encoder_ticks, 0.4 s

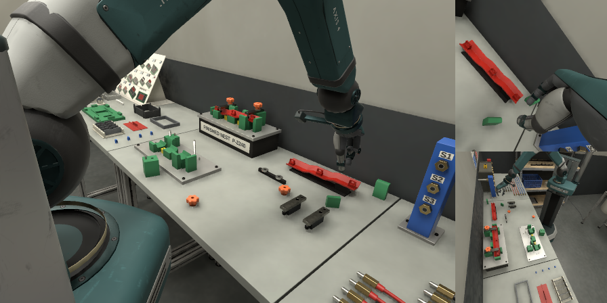R joints 43 44 96 -1 -8, 545 -430 122, 1 -12 -99, 80 -59 8, 14, tips 15 27 124, 16 68 125, 6 43 74. Torso joints 736. Base. Camera -135 -192 445, 91 8 -42, 10 -99 3
2532,2545,3139,2034,1962,14,15,27,124,16,68,125,6,43,74,736,0,0,2048

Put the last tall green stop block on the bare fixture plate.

2568,2682,2876,2155,1971,14,15,26,124,15,68,125,7,44,74,736,0,0,2048
